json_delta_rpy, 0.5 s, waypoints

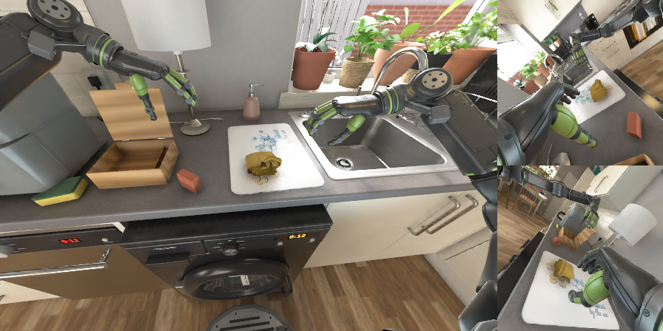R 468 -250 144, 10 45 -88, 19 86 47, 51, tips 15 14 124, 21 80 125, 4 80 125, -13 80 121, -28 83 109. L 526 137 213, 0 -26 -96, -1 96 -26, 96, tips 15 8 124, 20 -103 125, 4 -102 126, -13 -95 123, -28 -90 108. Base. Head -6 42. Camera 106 -10 386, 74 -8 -67, -11 -99 0

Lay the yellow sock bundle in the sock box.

{"right": {"position": {"x": 0.0, "y": 0.4, "z": 0.2}, "thumb": {"thumb_x": 0.1, "thumb_y": -0.2, "thumb_z": 0.0}, "index": {"index_x": 0.0, "index_y": 0.2, "index_z": 0.0}, "middle": {"middle_x": 0.1, "middle_y": -0.5, "middle_z": -0.1}, "ring": {"ring_x": 0.0, "ring_y": 0.2, "ring_z": 0.0}, "little": {"little_x": 0.2, "little_y": -0.7, "little_z": -0.1}}, "left": {"position": {"x": 1.5, "y": -19.9, "z": -7.3}, "rotation": {"roll": 2.1, "pitch": 0.9, "yaw": 6.0}, "grip": 0.73, "thumb": {"thumb_x": 0.1, "thumb_y": -14.2, "thumb_z": 0.0}, "index": {"index_x": 0.5, "index_y": 15.0, "index_z": 0.5}, "middle": {"middle_x": -0.1, "middle_y": 10.4, "middle_z": -0.6}, "ring": {"ring_x": 0.7, "ring_y": 2.9, "ring_z": -1.6}, "little": {"little_x": 0.2, "little_y": -0.1, "little_z": 0.6}}}
